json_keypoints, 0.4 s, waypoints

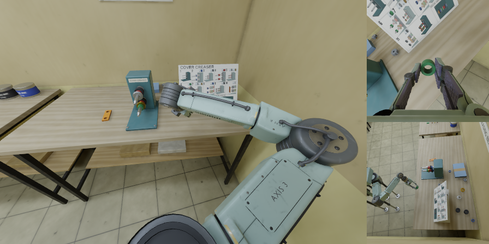R 744 -140 143, 62 -36 -70, -72 -62 -31, 32. Base. Head -12 40. Camera 239 -17 504, 75 -15 -64, -20 -98 0
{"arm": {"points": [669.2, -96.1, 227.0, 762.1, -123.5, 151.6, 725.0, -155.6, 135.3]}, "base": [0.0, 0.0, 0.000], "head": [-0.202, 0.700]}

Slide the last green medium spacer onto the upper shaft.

{"arm": {"points": [641.7, -11.4, 208.7, 753.1, -31.6, 163.6, 734.3, -67.6, 152.9]}, "base": [0.2, 0.0, 0.000]}
